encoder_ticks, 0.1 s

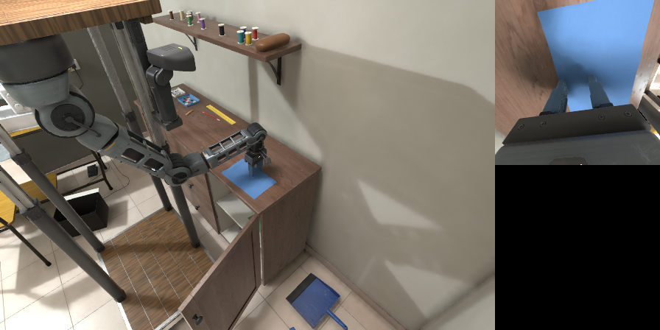R joints -91 27 13 75 -3 -102 -104, 365 565 825, -6 -2 -100, 6 -100 1, 41. Torso joints 483. Camera 1036 9 1650, -59 45 -67, 64 76 -5
1011,2352,2195,2898,2017,884,862,41,483

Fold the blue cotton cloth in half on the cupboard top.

1012,2350,2193,2891,2018,893,863,41,483
